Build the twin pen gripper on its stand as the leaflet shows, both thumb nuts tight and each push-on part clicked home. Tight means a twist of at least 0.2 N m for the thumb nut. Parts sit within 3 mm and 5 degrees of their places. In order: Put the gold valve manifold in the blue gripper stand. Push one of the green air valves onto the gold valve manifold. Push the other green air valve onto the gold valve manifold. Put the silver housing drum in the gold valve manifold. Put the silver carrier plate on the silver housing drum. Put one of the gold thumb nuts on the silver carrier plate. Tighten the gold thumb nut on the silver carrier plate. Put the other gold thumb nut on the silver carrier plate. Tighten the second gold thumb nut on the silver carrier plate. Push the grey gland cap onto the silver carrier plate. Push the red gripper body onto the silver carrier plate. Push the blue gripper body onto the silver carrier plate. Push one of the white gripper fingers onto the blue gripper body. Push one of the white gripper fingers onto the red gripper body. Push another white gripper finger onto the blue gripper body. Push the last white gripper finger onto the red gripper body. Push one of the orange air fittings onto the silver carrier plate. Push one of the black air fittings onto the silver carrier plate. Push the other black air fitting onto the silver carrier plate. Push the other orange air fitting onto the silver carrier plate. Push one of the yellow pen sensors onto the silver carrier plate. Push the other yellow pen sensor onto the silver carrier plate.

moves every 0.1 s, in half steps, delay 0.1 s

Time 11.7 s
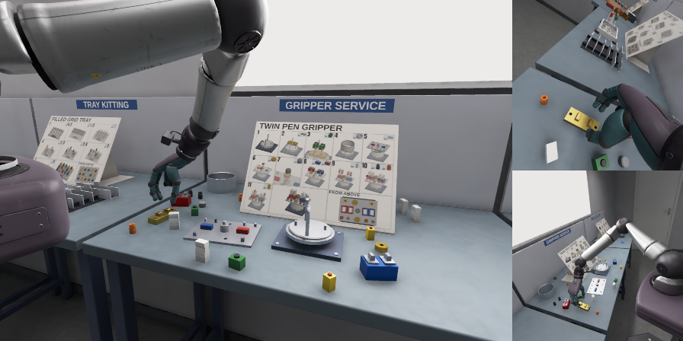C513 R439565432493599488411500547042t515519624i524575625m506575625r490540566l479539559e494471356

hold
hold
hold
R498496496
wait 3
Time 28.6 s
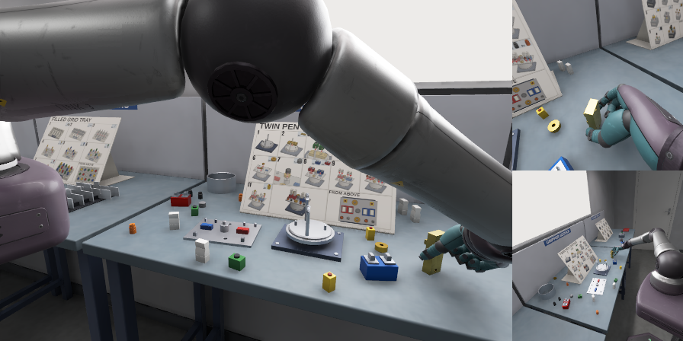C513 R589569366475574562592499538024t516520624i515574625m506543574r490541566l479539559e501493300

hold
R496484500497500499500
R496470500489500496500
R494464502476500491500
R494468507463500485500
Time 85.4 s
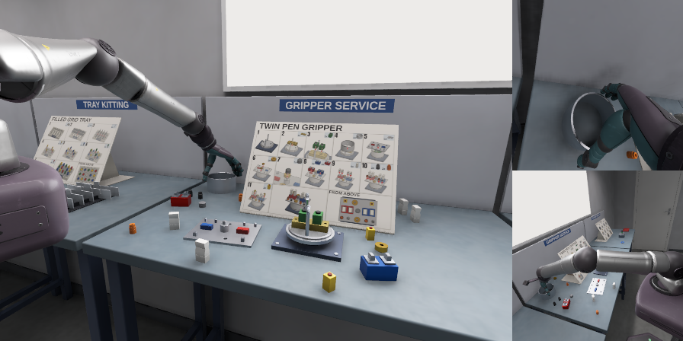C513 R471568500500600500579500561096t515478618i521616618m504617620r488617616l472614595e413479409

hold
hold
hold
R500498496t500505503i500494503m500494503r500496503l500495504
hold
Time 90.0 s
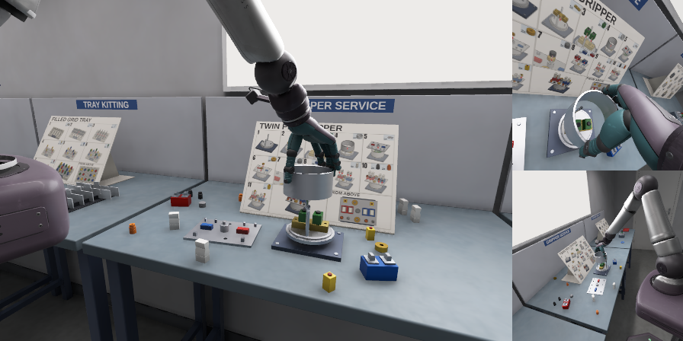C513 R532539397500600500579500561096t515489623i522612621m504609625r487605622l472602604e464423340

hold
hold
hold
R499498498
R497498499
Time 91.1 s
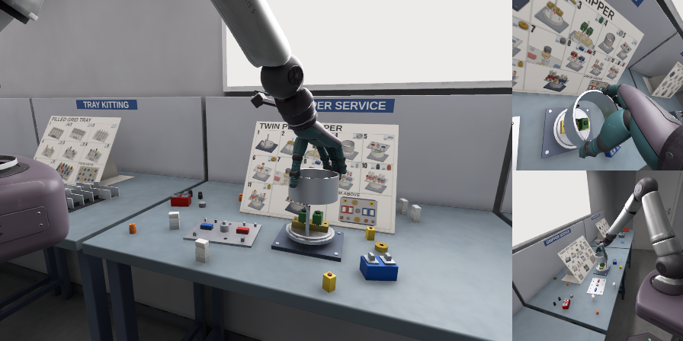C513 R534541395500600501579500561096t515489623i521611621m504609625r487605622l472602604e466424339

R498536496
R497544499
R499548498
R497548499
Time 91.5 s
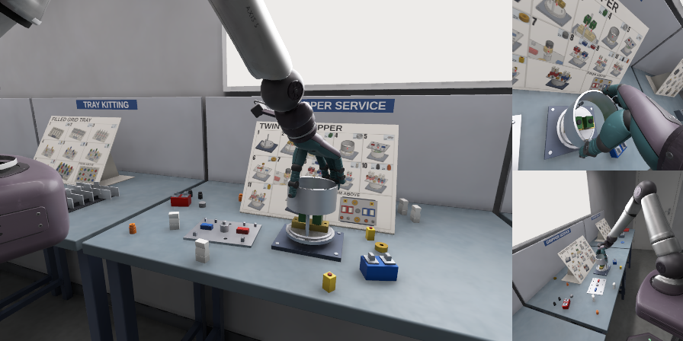C513 R534547395499600503579499561096t515489623i521611621m504609625r487604622l472602604e470427338

R497548499
R499546498
R499544498
R499534498
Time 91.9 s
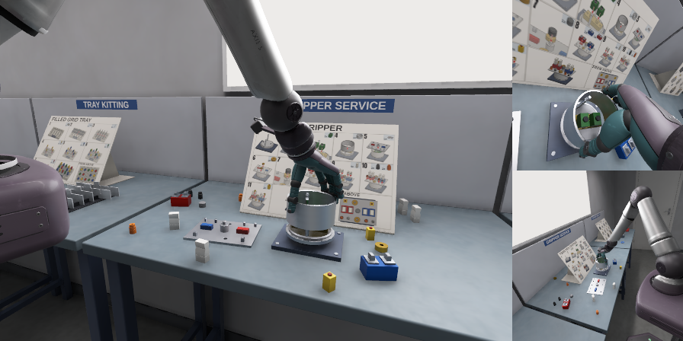C513 R534556395499600503579499561096t515489623i521611621m504609625r487604622l472602604e475432341

R497522499502500499500
R497514499
R499510498
hold
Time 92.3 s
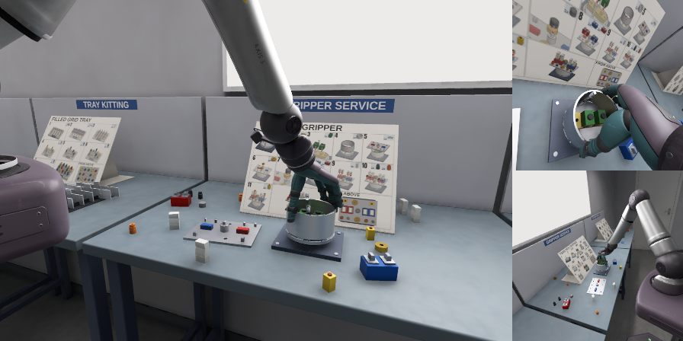C513 R534560395499600503579499561096t515489623i521611621m504609625r487604622l472602604e478435342

hold
hold
R497500499
R497504499
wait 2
Rt498512502i499488504m502488502
Rt499504501i499496502m501496501r500499500
Rt500499500i500501499m500501499r500501500
Rt500497499i500503498m500503498r500503499l500502499
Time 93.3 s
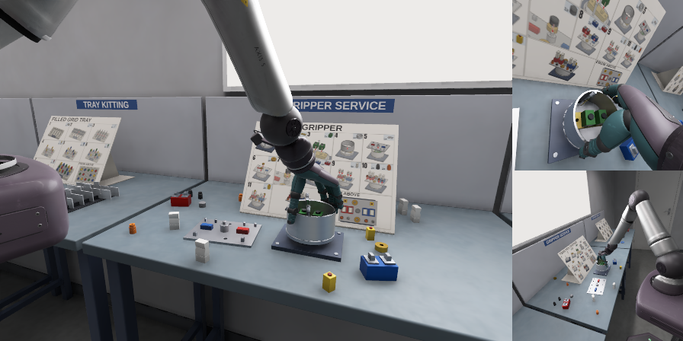C513 R534561395499600503579498561096t515488623i521613620m504610625r487605622l472602604e479436342

Rt500497499i500504497m500505497r500506498l500504497
Rt500489494i500510492m500509493r500510495l501508494
Rt500487493m500505496
Rt500494495i500503498m500501498r501505497
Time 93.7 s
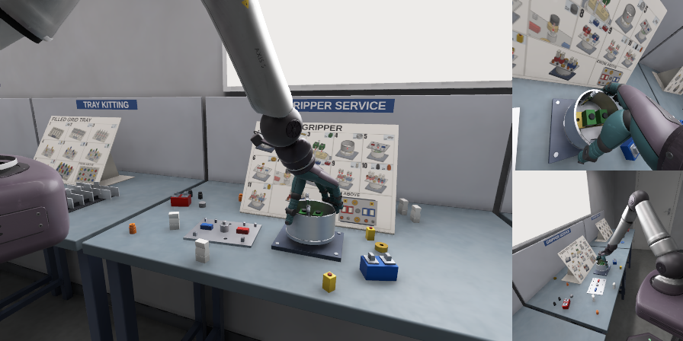C513 R534562395499600503579499561096t515479619i521620615m504617620r487613618l473605601e479436342

Rt501501500i500496504m500498501l499505497
Rt501504502i500492506
hold
Rl499504497
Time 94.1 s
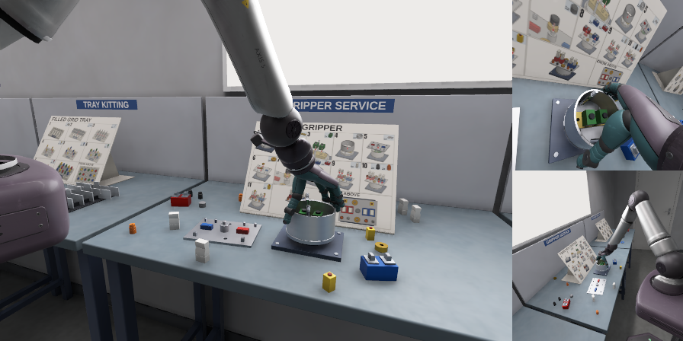C513 R534562395499600503579499561096t516478617i521617618m504616620r488616617l473610599e479436342

hold
Rt499501500
R499494498
R499478498
R497458499
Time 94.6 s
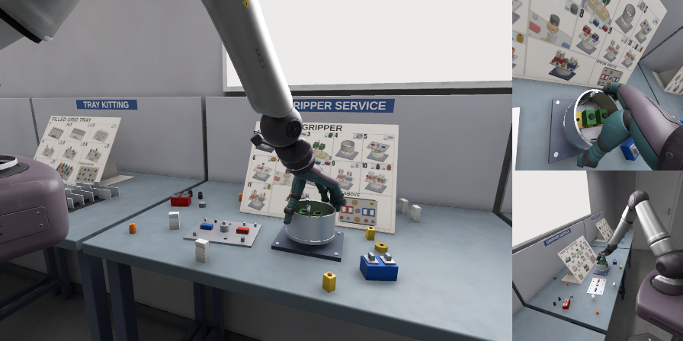C513 R534562395499600503579499561096t515479618i521615618m504616620r488616617l472613596e479436342

R497444499
R497444499
R498462496
hold
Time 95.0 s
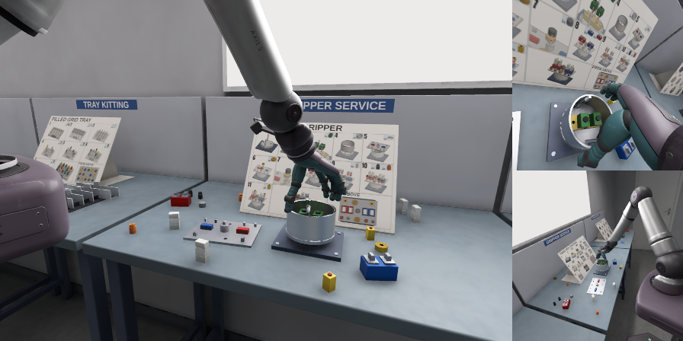C513 R534554395499600503579499561096t515479618i521615619m504616620r488616617l472613596e475431340

R499494498
hold
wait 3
Ri500499501m500499500r500499500
Rt500503502i501496503m501497502r499477503l500492505
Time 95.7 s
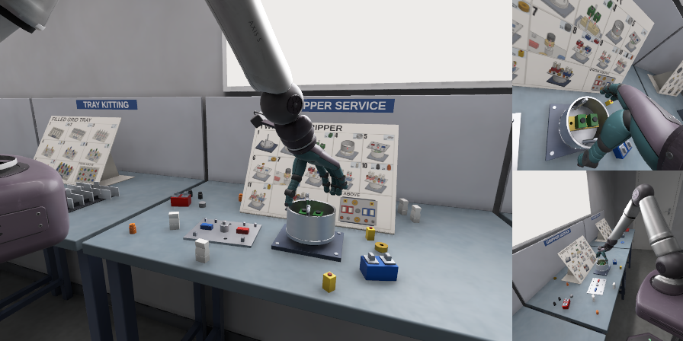C513 R534552395499600503579499561096t515479618i521615619m504616620r488616617l472613596e474430339

Rt500507505i502492505m502494504r500440490l503461511
Rt500508505i502492505m502492505r502432465l506433492
Rr503453450l506437462
Rr502482464l505467454
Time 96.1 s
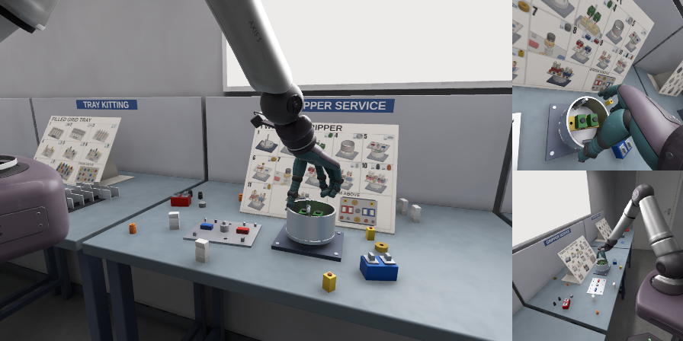C513 R534552395499600503579499561096t515486622i523607624m506609624r489548596l475556601e474430339

Rl501493470
Rr500499497
R497496499500502500500t500506501i500492501m500494500r500500495l501501497
R489482500500508500500t500512501i500485501m500488500
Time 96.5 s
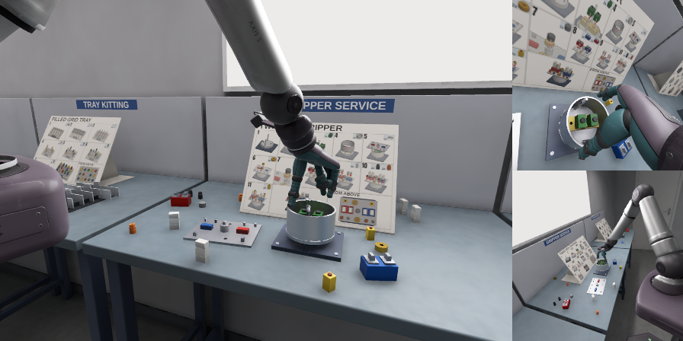C513 R534552395499600503579499561096t515488623i523605624m506607625r490540570l478538561e474430339

R478466505498516501500t500513501i500486500m500488500
R458464509498524501500t500513500i500489500m500488500
R441474514497532499500t500513500i500488500m500488500
R428488516499536498500t500513500i500487500m500488500
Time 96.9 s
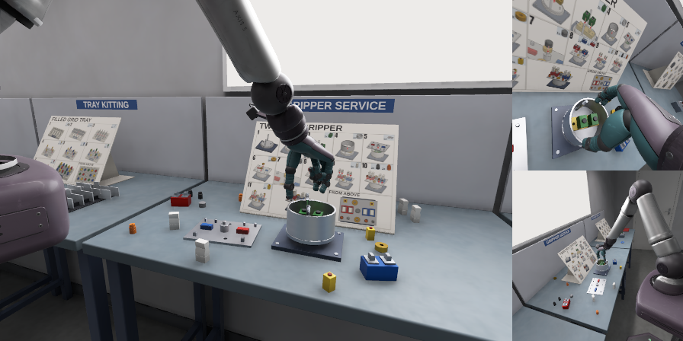C513 R529547396499600503585500553071t515504624i523588625m506591625r490540566l479539560e467426345

R428496516499540498500t500513500i500488500m500488500
R432504514500540500500t500511500i500490500m500488500
R434510513498542501500t500509500i500495500m500489500
R434516513498542501500t500502500i500496500m500495500
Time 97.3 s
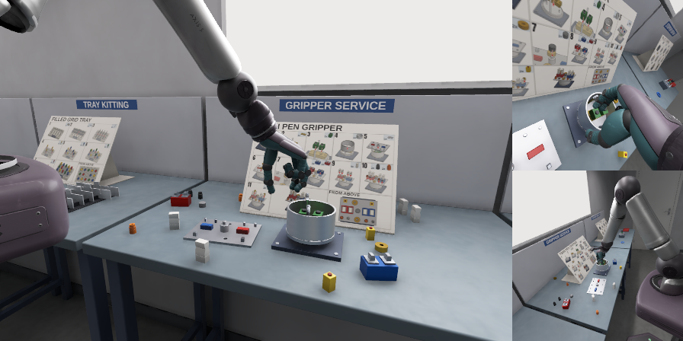C513 R518547399500600503595499532041t515519624i523573625m506576625r490540566l479539560e447424364

R430518515497546499500t500502500m500496500
R425520517497550499500m500499500
R419522519496554500500t501510498i500495499m500495499r500501498l500500498e319602600
R405530523496562500500t500504499i500497499m500498499r500500499l500500499e313624582
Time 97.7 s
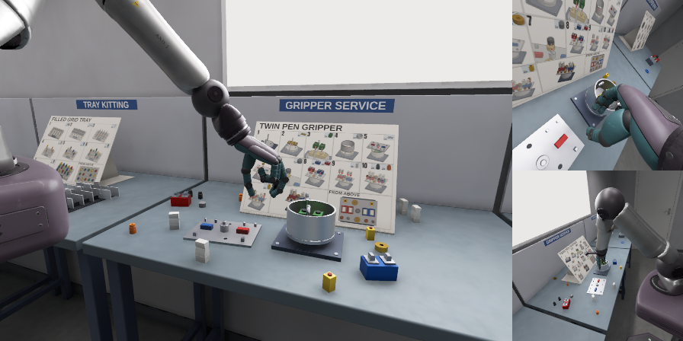C513 R507550401500600502600500509035t515521624i523570625m506571625r490540566l479539560e422433384

R399542524496568500500t501511498i500495499m500494498r500500498l500500498
R403556522497566499500t500496501i501503501m500502501r500500501l500500501
R418564516497556499500
R445564508498542501500
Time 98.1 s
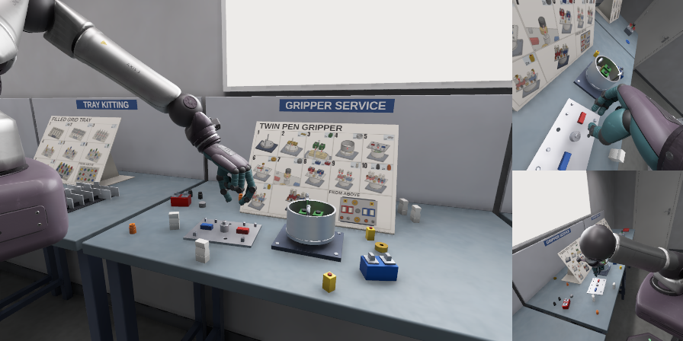C513 R489558407501600501594500467025t516528623i524568625m506568625r490540565l479539559e392454396

R468554503498528501500
R487534501
hold
R499504498501502502500
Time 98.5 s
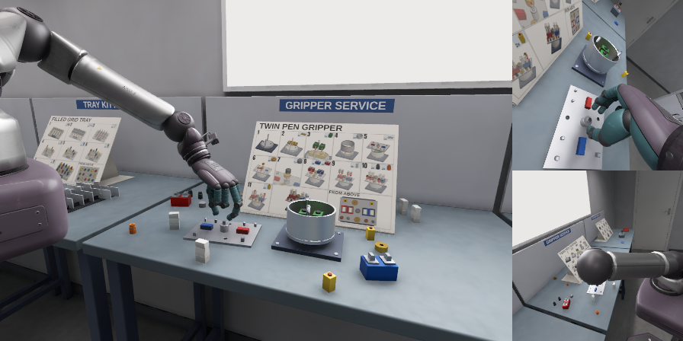C513 R483566408501600500588499452032t515523624i524570626m506570625r490540566l478539560e384468399

hold
hold
R501514497
R501528497
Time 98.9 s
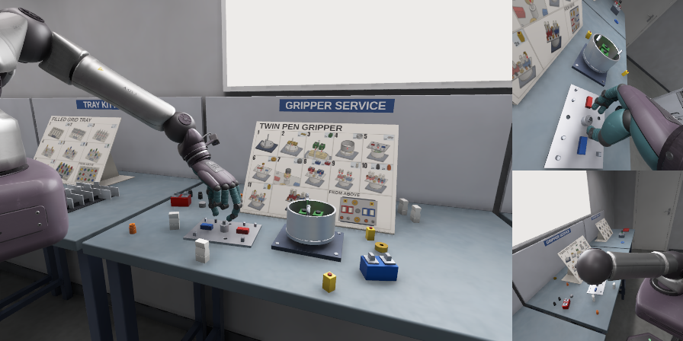C513 R483567408500600500588500452032t515523624i524570626m506570625r490540566l478539560e385468400

R500538496
R501536497t500505500i500494500m500495500
R500530496
R501522497i500494500m500495500
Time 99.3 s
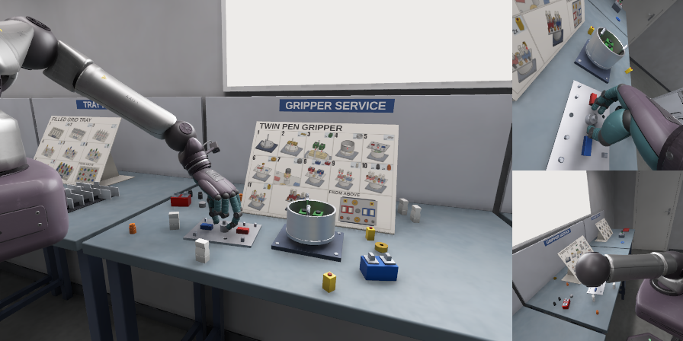C513 R483573408500600500588500452027t515525624i524567626m506568626r490540566l478539560e386471401

R501512497t500504500i500494500m500495500
Ri500494500m500495500
Rt499504500i499493499m500494499
Rt499499500i499499499m500494500
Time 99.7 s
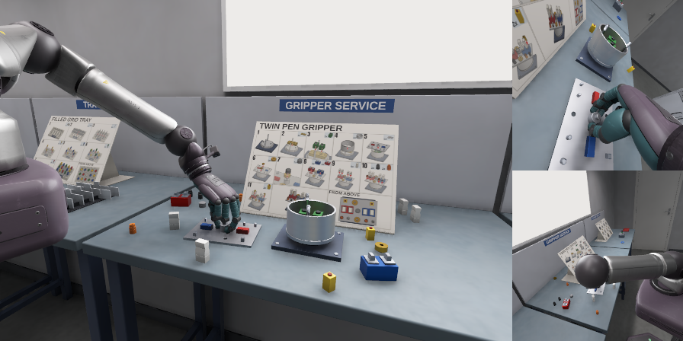C513 R483575408500600500588500452018t516529624i524562626m506562626r490540566l478539560e387473402

Rt500501500i499497499m500499500
Rt501508498i499494499m500498499r500500499l501500499
Rt502515496i499491498m500496497r500500497l501500497
R501496497500498500500m500495497
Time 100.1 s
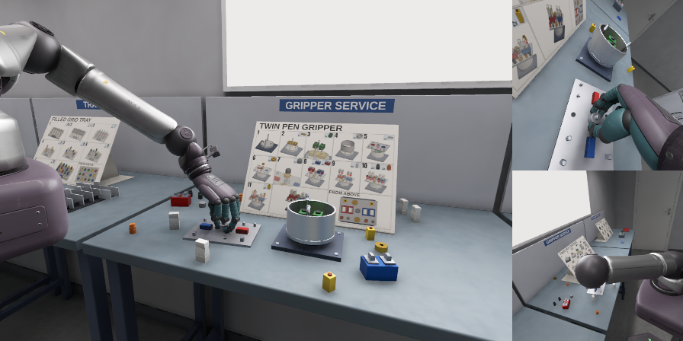C513 R483575408500600500588500452015t515530624i524560626m506560625r490540566l479539559e387473402

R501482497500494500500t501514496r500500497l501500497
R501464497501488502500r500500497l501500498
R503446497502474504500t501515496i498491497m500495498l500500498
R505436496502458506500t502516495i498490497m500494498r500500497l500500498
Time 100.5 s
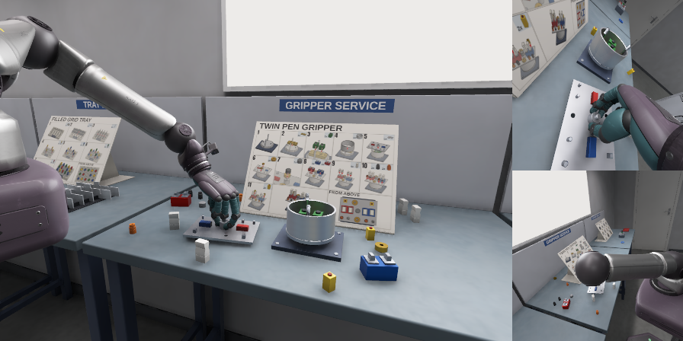C513 R483572408500600500590500456014t515531624i525560626m506559625r490540562l479539555e386471401

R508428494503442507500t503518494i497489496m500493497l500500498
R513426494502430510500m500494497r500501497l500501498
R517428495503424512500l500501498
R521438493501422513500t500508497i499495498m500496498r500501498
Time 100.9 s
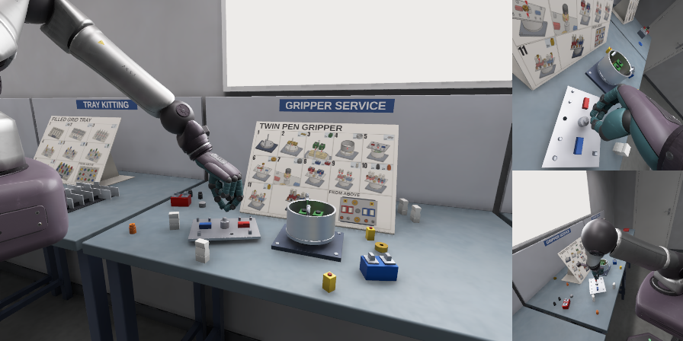C513 R484560407495600500599505489000t517543620i522553624m506554622r490540559l479540553e394451395

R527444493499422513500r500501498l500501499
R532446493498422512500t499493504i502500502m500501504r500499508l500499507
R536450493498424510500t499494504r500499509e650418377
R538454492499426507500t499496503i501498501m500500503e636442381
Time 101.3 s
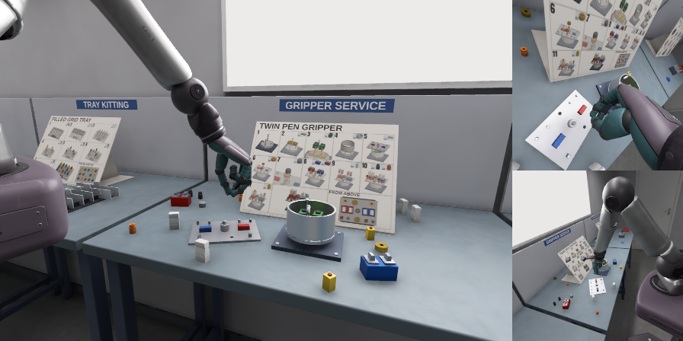C513 R489551406488599495593513534000t516541622i523553625m506553624r490540561l478540555e420427378

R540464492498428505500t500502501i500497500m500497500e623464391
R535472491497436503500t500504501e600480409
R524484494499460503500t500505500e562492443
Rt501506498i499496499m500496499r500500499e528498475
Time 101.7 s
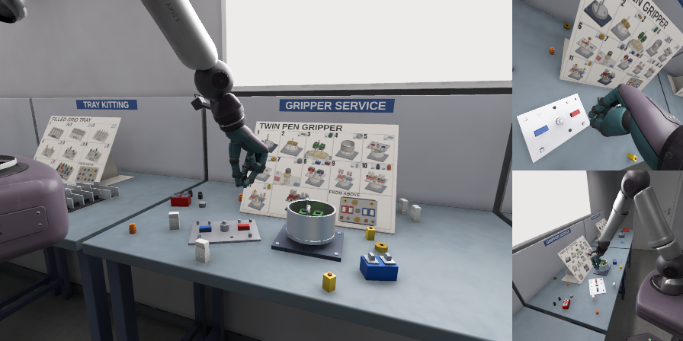C513 R495545405489599488572517568000t515540625i524551626m506551625r490540566l478539559e441419359

Rt501512495i498494497m500493497r500500497l501500498
Rt501510496i498495497m500495497
Rt500503499i499499499m500499499r500500497l501501497
Rt500503499m499499499l500500498
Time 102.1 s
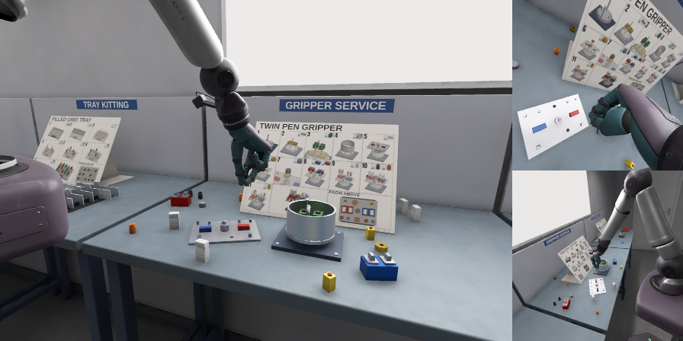C513 R496544405488599488569517570000t515542624i523550625m507550625r490540563l479539557e444418355

R495504498502506499500t500500499i500501500m500501500r500500498
R487514501501516497500t500492501i501508501m500509501r500500501l500499501
R477528503503530497500t500484501i502516501m500516501r500501503l500499502
R471538504504542494500t500483501i500516500m500518500l500499503
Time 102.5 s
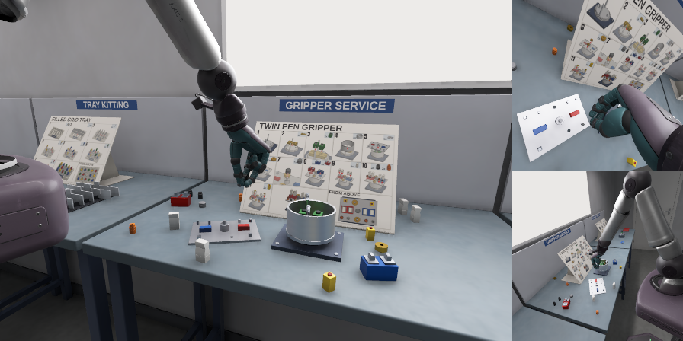C513 R495545405488599489571516568000t515541624i524553625m506553625r490540562l479539556e443419357

R468544503505554491500i499512500r500500502l500500502
R467544503506562489500r500500502
R467546505505568487500i500503500l500500501
R467548505505572487500
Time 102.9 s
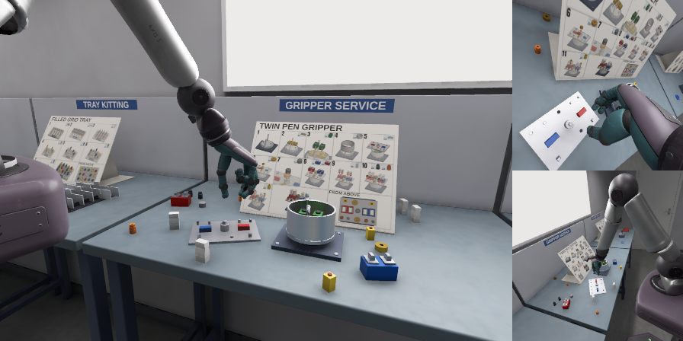C513 R490553406489599494588512545031t515524625i523569626m506570625r490540565l479539559e431424372

R470546506503570486500
R475544507501562487500
R478540505501552487500
R486536504501540491500
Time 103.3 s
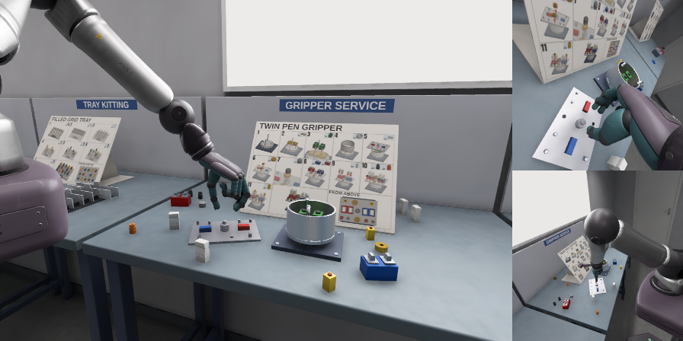C513 R485561408496600499600504506032t515524625i524571626m506570625r490541566l478539560e399445392

R491528499501528493500
R497516499
hold
hold
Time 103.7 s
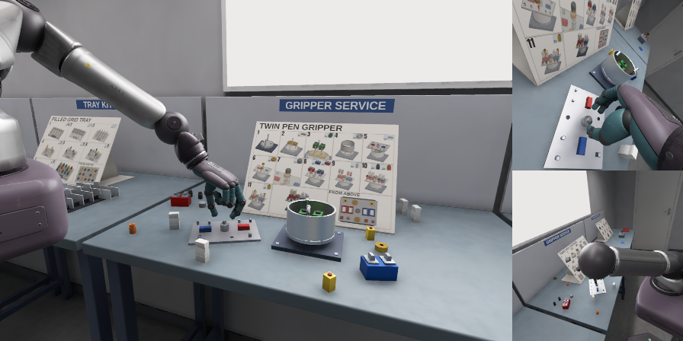C513 R483566408501600500599499486032t515524625i524571626m506570625r490541566l478539560e384463398

hold
R500514496
R501528497499500503500
R503540497
R503538497t500507500i500494500m500495500
